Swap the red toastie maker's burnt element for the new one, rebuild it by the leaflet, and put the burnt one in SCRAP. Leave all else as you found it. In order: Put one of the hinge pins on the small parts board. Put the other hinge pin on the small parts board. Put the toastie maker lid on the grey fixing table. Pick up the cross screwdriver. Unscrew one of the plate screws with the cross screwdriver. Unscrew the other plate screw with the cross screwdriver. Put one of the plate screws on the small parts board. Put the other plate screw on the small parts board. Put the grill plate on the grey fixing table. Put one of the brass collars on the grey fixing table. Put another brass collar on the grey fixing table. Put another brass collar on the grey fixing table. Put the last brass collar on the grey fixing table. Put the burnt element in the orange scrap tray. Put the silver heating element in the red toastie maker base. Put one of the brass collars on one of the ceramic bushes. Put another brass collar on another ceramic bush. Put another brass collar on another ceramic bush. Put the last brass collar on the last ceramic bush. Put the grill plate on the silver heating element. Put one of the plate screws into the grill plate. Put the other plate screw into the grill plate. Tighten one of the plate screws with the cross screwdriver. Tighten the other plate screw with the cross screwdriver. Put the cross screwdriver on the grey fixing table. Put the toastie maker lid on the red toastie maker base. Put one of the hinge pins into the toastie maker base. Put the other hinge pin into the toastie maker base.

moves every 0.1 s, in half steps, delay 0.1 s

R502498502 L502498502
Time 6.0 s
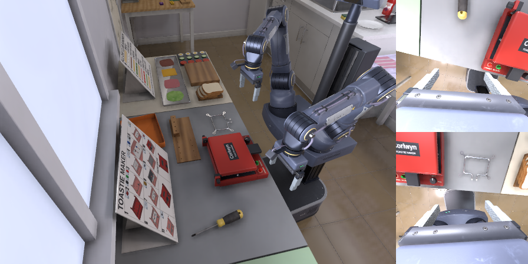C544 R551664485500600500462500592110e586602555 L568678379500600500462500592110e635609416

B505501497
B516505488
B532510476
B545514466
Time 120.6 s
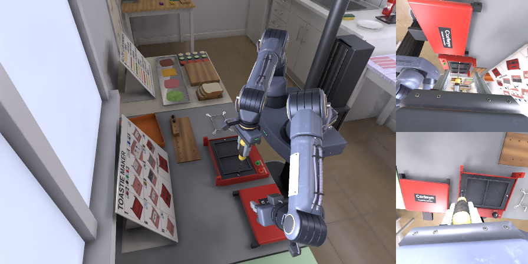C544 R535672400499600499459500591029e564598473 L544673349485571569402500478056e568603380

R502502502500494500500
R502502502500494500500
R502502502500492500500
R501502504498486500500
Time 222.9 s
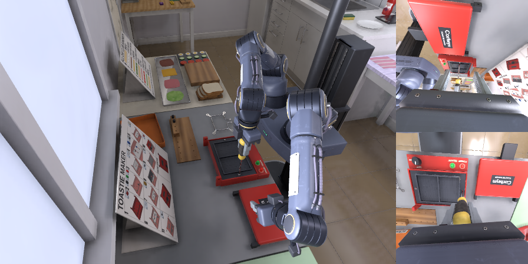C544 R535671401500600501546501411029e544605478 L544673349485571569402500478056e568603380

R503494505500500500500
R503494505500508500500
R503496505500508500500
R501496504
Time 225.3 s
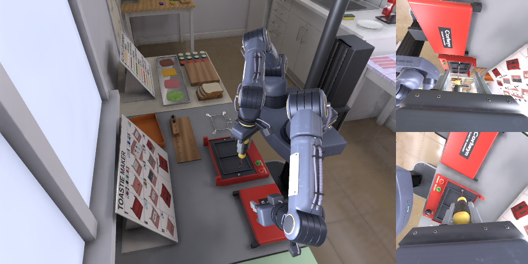C544 R535670401501600499417500444029e551600478 L544673349485571569402500478056e568603380

R502498502500596500500
R502496500500596500500
R502498500500596500500
R502498502500596500500
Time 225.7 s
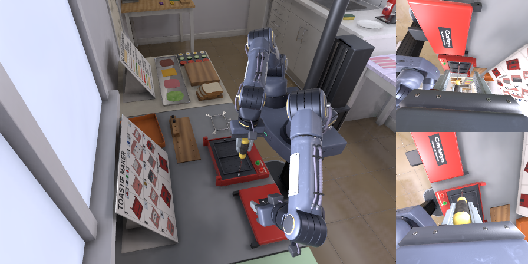C544 R536670401500600499400500508029e554599477 L544673349485571569402500478056e568603380

R501498506498598500500
R501498504498596500500
R502498500500596500500
R502498502500596500500
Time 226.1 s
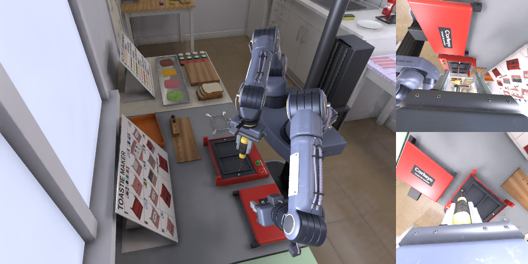C544 R536670401500600499428501569029e558598476 L544673349485571569402500478056e568603380

R502498502500596500500
R501496506498598500500
R502498502500596500500
R502498502500598500500
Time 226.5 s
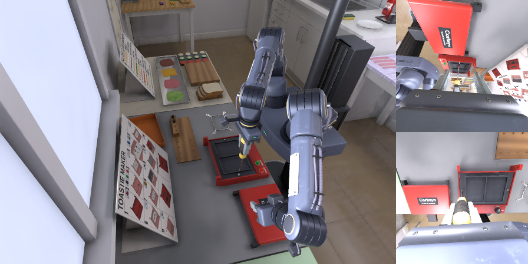C544 R536669401499600499489501599029e563597474 L544673349485571569402500478056e568603380

R502498502500596500500
R499498504498596500500
R502498502500594500500
R502498502500596500500
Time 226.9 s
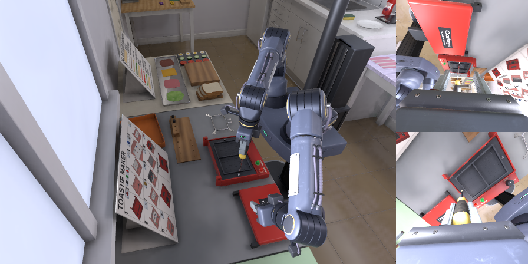C544 R535670401499600500554501584029e567597472 L544673349485571569402500478056e568603380

R504498503500596502500
R504498503500592502500
R502498502500558500500
R501498504498524500500
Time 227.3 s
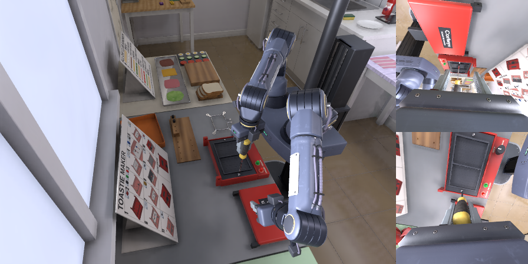C544 R535670400499600501591501541029e570598470 L544673349485571569402500478056e568603380

hold
R502498502500500500500
hold
R502498502
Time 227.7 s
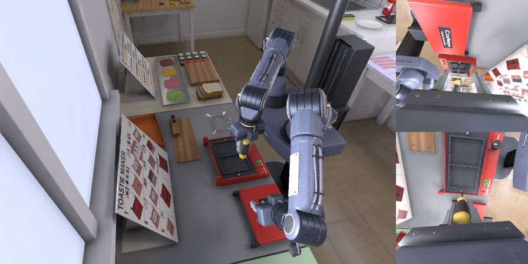C544 R535670400499600500592501539029e570598471 L544673349485571569402500478056e568603380

hold
hold
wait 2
R500498502
hold
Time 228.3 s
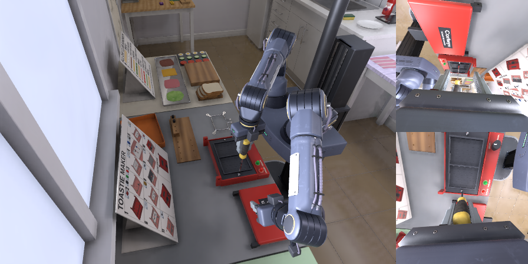C544 R535670401499600500592501539029e570598471 L544673349485571569402500478056e568603380

R500498502
R500498502
hold
hold
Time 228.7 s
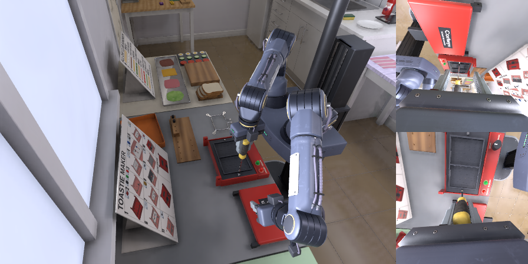C544 R535670400499600500592501539029e570598471 L544673349485571569402500478056e568603380

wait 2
R502500502
R502502502
R504504503
R504504503
R502504502
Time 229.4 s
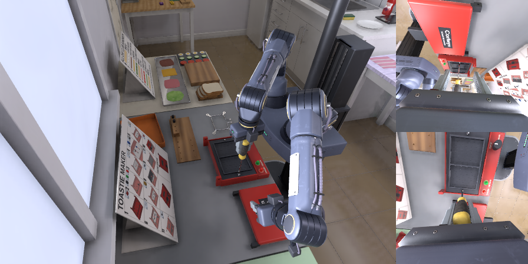C544 R535670400499600501592501539029e570598470 L544673349485571569402500478056e568603380

R502504502
R501504504
hold
hold
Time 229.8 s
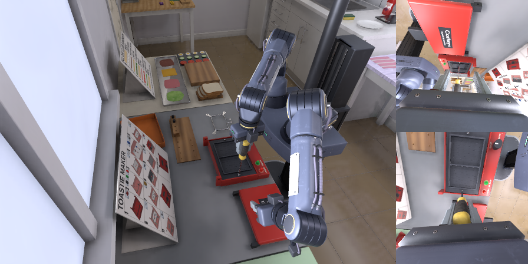C544 R535671401499600500592501539029e570598470 L544673349485571569402500478056e568603380

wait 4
R502506502
hold
R502508502
R501508504500488500500
R501506504500464500500
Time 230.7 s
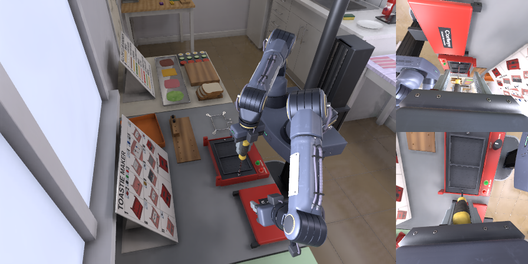C544 R535671400499600500592501540029e570598470 L544673349485571569402500478056e568603380

R501506504500446500500
R501506504500440500500
R499506504500438500500
R499508504500436500500
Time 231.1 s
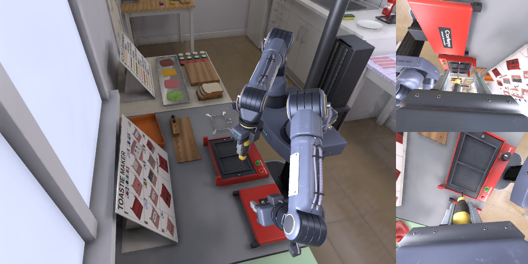C544 R535671401498600500572502569029e568598472 L544673349485571569402500478056e568603380

R499508504500436500500
R499506504500440500500
R502506500502438500500
R502508500502438500500
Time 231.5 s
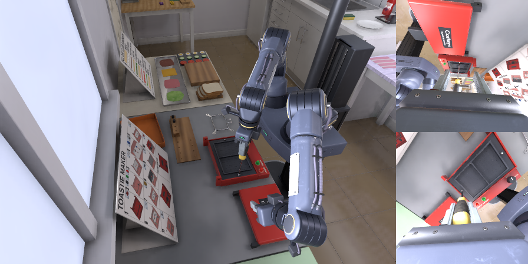C544 R535671401499600499536501593029e565598473 L544673349485571569402500478056e568603380

R501508504500436500500
R501508506498438500500
R501506504500438500500
R502508500502436500500
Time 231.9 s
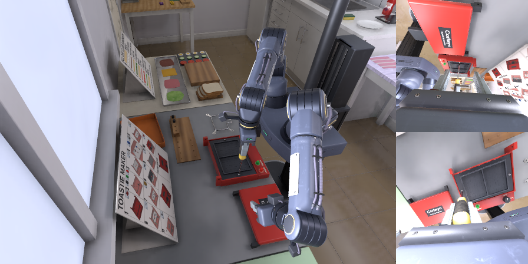C544 R535671401499600498493501600029e562597474 L544673349485571569402500478056e568603380

R502508500502438500500
R501508504500438500500
R501508506498438500500
R501506504500436500500
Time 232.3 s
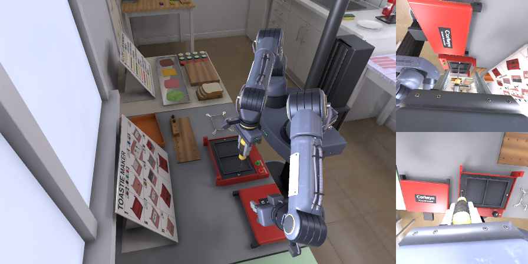C544 R536671401499600499452501588029e560598475 L544673349485571569402500478056e568603380

R501508504500438500500
R501508504500438500500
R501508504500438500500
R502506502502436500500
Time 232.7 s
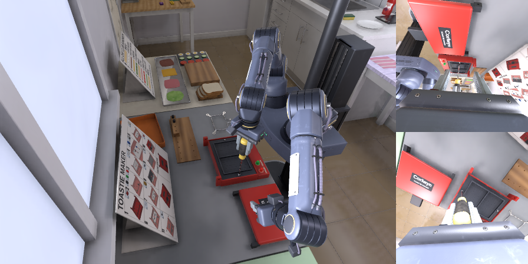C544 R536671401499600498419501559029e557598476 L544673349485571569402500478056e568603380

R498506500502438498500
R497508504500438498500
R501508504500436500500
R503506505500438502500
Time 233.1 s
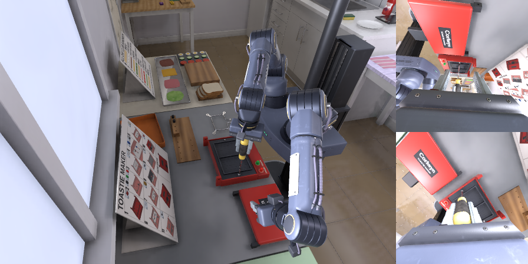C544 R535671401501600499402501520029e554599477 L544673349485571569402500478056e568603380

R501506504500438500500
R501508504500438500500
R501508504500436500500
R501508504500438500500
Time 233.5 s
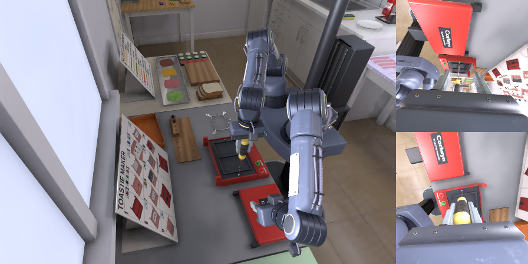C544 R536671401500600499403500477029e552600478 L544673349485571569402500478056e568603380

R501508504500438500500
R502508502502438500500
R502508502502438500500
R501508504500438500500
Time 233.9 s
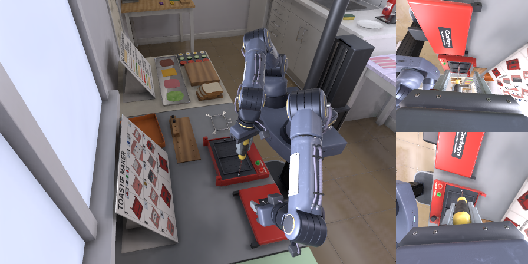C544 R535671401501600499422500438029e549601478 L544673349485571569402500478056e568603380

R501508504500436500500
R501508504500438500500
R501506504500438500500
R501506504500438500500
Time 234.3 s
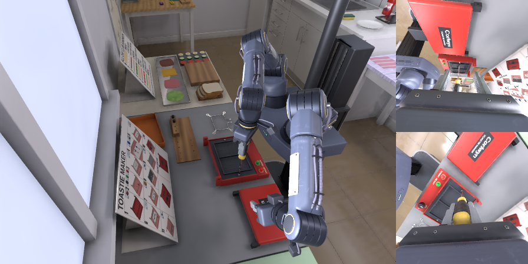C544 R535671401501600500455500411029e547602478 L544673349485571569402500478056e568603380

R501508504500438500500
R502508502502438500500
R501506504500436500500
R501508504500438500500
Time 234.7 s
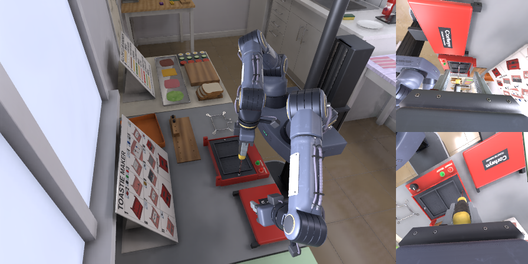C544 R535671401500600500497500400029e545604478 L544673349485571569402500478056e568603380

R497508504500438498500
R502508502502436500500
R501502504500452500500
R501496504500480500500
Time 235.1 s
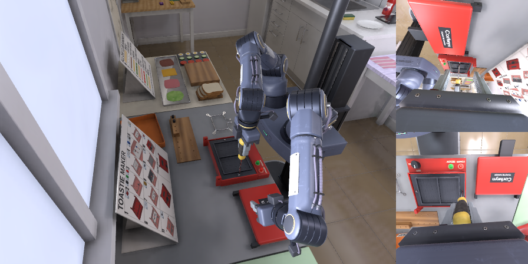C544 R535671401500600501539501408029e544605479 L544673349485571569402500478056e568603380

R499494504500500498500
R502494502500508500500
R502496502500508500500
R502494502
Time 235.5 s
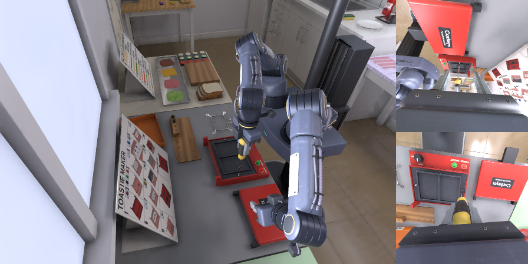C544 R535670401500600501540500408029e544605479 L544673349485571569402500478056e568603380

R500494502
R501494504
R501494504
hold
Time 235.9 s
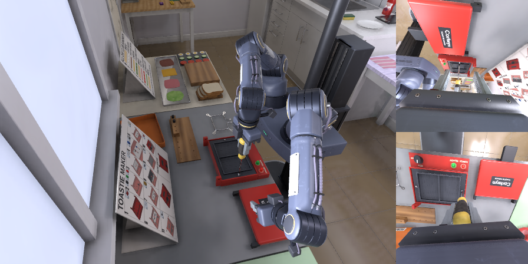C544 R535670401501600501539500408029e544605479 L544673349485571569402500478056e568603380

hold
hold
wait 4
R502498502500520500500
R502498502500556500500
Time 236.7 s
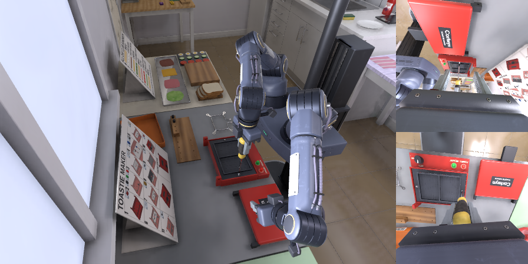C544 R535669401501600501535500406029e544605479 L544673349485571569402500478056e568603380

R502498502500586500500
R502498500500594500500
R502498500500598500500
R504498503500596502500
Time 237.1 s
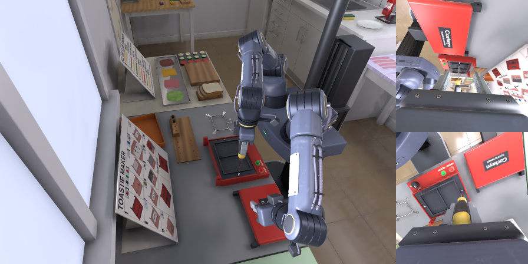C544 R535670401501600500473501404029e547603478 L544673349485571569402500478056e568603380

R506498503500596502500
R502498502500598500500
R501496504498598500500
R501496504498596500500
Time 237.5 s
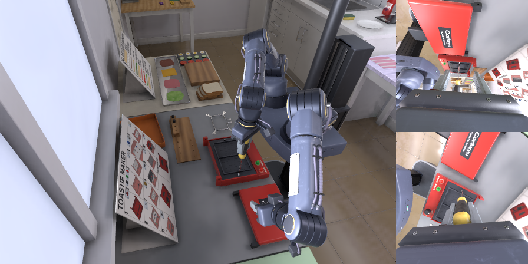C544 R535669401501600499418500443029e550601478 L544673349485571569402500478056e568603380

R502498502500594500500
R502498502500598500500
R502498502500596500500
R501498504498594500500
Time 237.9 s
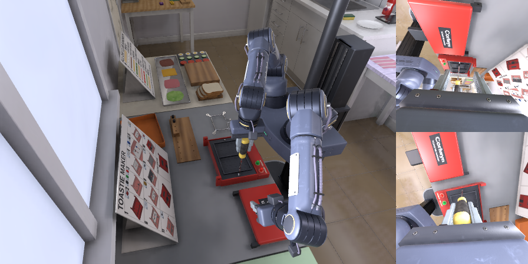C544 R536669401500600499400500508029e554599477 L544673349485571569402500478056e568603380

R502498502500594500500
R502496502500596500500
R502498500500596500500
R501498504498596500500
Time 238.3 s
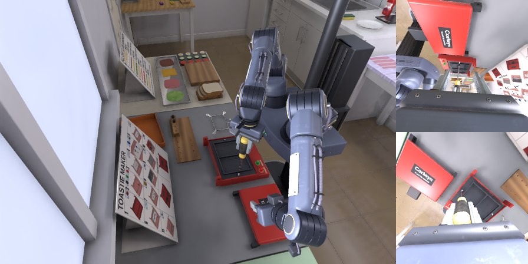C544 R536669401499600499427500569029e558598476 L544673349485571569402500478056e568603380

R501498504498596500500
R499498504498598500500
R502498502500598500500
R502498502500596500500
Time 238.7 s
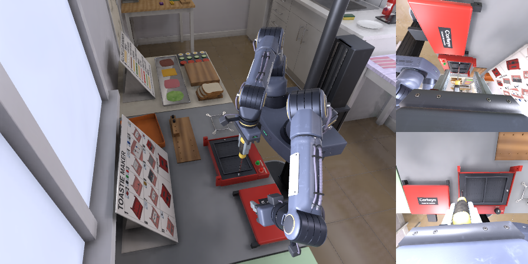C544 R535669401499600499487501599029e562597474 L544673349485571569402500478056e568603380

R502498502500596500500
R500498502500596500500
R500498502500594500500
R501498504498594500500
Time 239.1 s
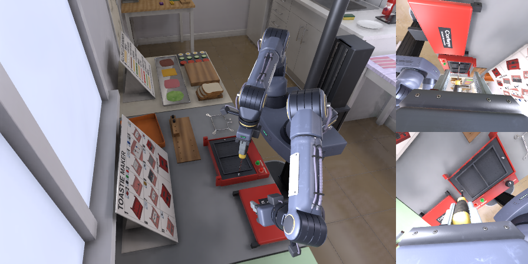C544 R535669400499600500552501586029e566598472 L544673349485571569402500478056e568603380

R501498506498598500500
R502498502500598500500
R502498502500576500500
R502498502500538500500
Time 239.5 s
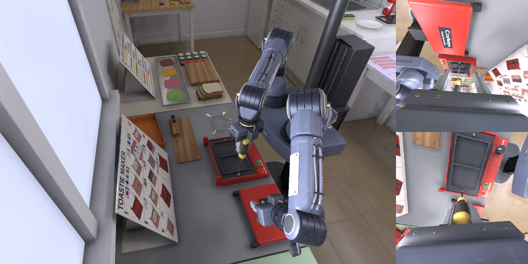C544 R535669400499600500593501537029e570598471 L544673349485571569402500478056e568603380

R501498504
R502498502500500500500
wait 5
R504498503
hold
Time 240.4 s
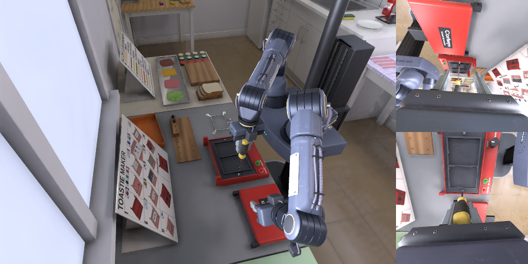C544 R535669401499600500594501533029e570598471 L544673349485571569402500478056e568603380

hold
R502498502500502500500
hold
hold
hold
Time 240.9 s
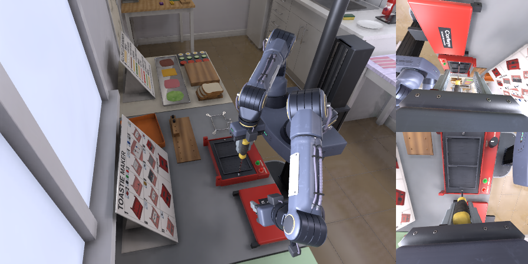C544 R535669400499600501595501532029e570598470 L544673349485571569402500478056e568603380

R501500504
R501502504
R502502502
R502504502
R502504502
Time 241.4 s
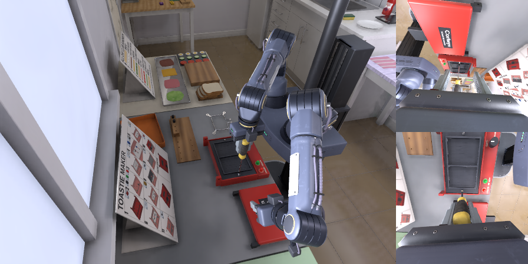C544 R535670401499600501595501532029e570598470 L544673349485571569402500478056e568603380

R502504502
R502504502
R502506502
hold
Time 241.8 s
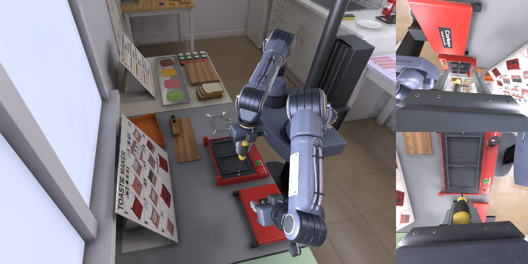C544 R535671400499600500595501532029e570599470 L544673349485571569402500478056e568603380

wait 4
R501506504
hold
hold
R501508504500486500500
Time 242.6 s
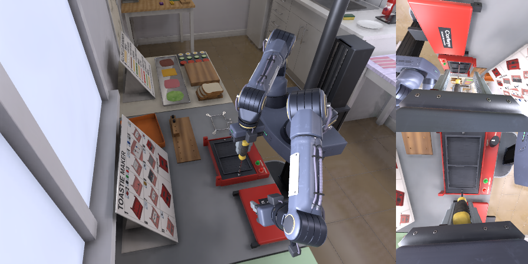C544 R535671401499600500595501532029e570599470 L544673349485571569402500478056e568603380

R503508505500464502500
R501508504500446500500
R502506502502438500500
R500506502502442500500
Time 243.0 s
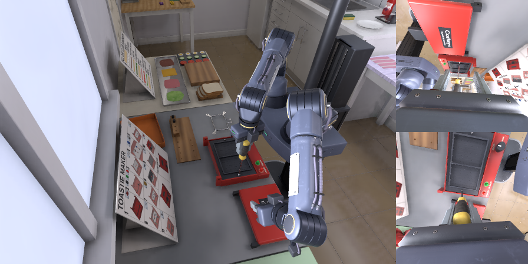C544 R535671401499600500584501554029e568598471 L544673349485571569402500478056e568603380

R501506504500458502500
R499506504500472500500
R501506506500474502500
R502498502500500500500
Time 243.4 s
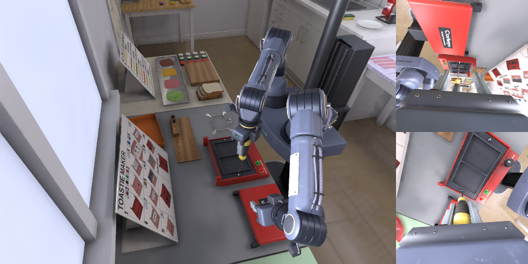C544 R535671400499600499568501574030e567598472 L544673349485571569402500478056e568603380

hold
hold
hold
hold
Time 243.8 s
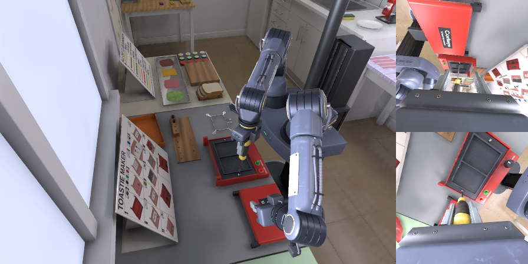C544 R535671400499600500569501572030e567598472 L544673349485571569402500478056e568603380

R502496502
R502494502
R502490502
R502486502
R501482504
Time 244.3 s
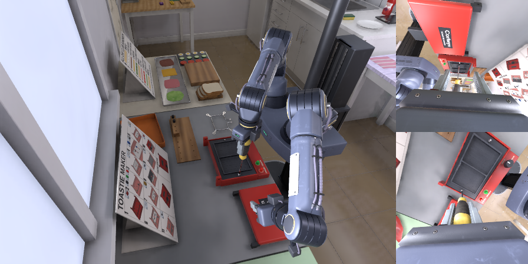C544 R535670400499600499569501572030e567597472 L544673349485571569402500478056e568603380

R499480504
R499482504
R502484502
R504488503
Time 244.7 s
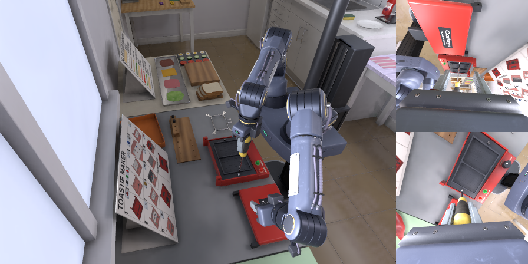C544 R535666401499600499569501572030e567597473 L544673349485571569402500478056e568603380

hold
hold
hold
R501496506 L501498504498500500464
R499494508 L501500506
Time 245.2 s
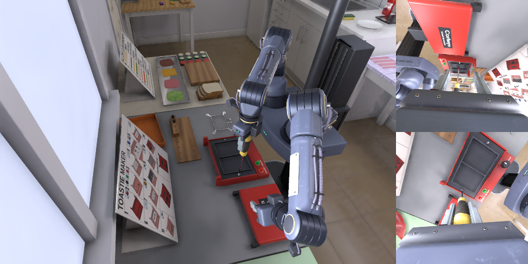C544 R535666401499600499569501572030e567597473 L544673349485571569402500478056e568602380

R498490514 L500500512496500499500
R497488520 L500502516492500499500
R496482528 L499504520490500499500
R498480532 L499506524488500496500
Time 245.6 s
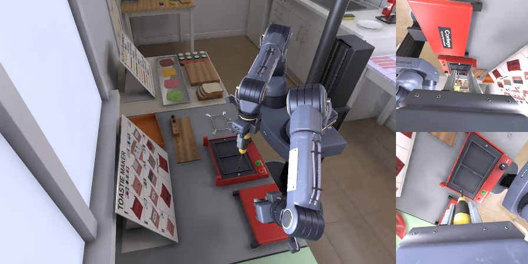C544 R534664404499600499569501572030e567594476 L544674351485574566402500478020e568599384

R497482534500496500500 L496508530486500496500
R497486538500492500500 L495510536482502496500
R494490540500484500500 L494512542480502497500
R493494539500476500500 L496514546478500495500
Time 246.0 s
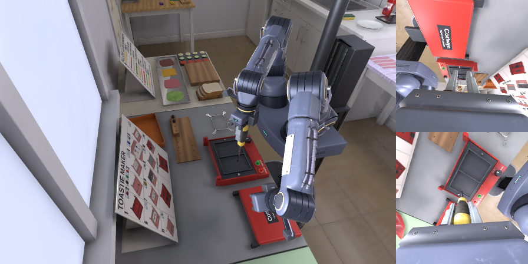C544 R533661411499600499565501576030e567589482 L542676358488581557402500479020e569592392

R492496543500472500500 L495514548477500495500
R491498549500470500500 L495516552475500494500
R489498551500470500500 L495516552475500494500
R491500549502468500500 L493518553475500494500e514468558
